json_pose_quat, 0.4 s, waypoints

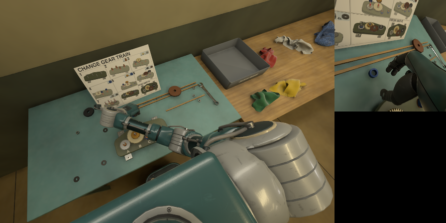R 487 22 922, 0 1 -100, 60 -80 -1, 40, tips 15 19 124, 24 74 126, 6 75 125, -10 41 66, -21 39 59. Base. Camera 110 -28 1615, 40 -19 -90, -43 -90 0
{"arm": {"position": [0.487, 0.022, 0.922], "rotation": [0.004, -0.948, -0.319, 0.001], "gripper": 0.040, "thumb": [0.015, 0.019, 0.124], "index": [0.024, 0.074, 0.126], "middle": [0.006, 0.075, 0.125], "ring": [-0.010, 0.041, 0.066], "little": [-0.021, 0.039, 0.059]}, "base": [0.000, 0.000, 0.000]}

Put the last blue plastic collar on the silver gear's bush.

{"arm": {"position": [0.513, 0.016, 0.896], "rotation": [0.002, -0.982, -0.187, 0.000], "index": [0.023, 0.074, 0.126], "ring": [-0.010, 0.041, 0.065]}, "base": [0.000, 0.000, 0.001]}
